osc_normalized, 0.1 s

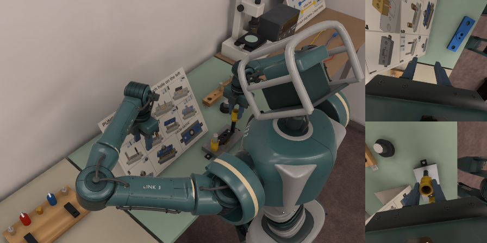R 342 -194 129, -1 1 -100, -100 -8 0, 30. L 397 219 232, 1 0 -100, -100 -8 -1, 44. Base. Camera -219 629 1066, 51 -49 -71, -68 -73 1

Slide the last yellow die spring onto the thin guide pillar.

[0.000, 0.000, -0.068, 0.000, 0.000, 0.000, 1.00, 0.000, 0.000, 0.000, 0.000, 0.000, 0.000, 0.20, 0.000, 0.000, 0.000]
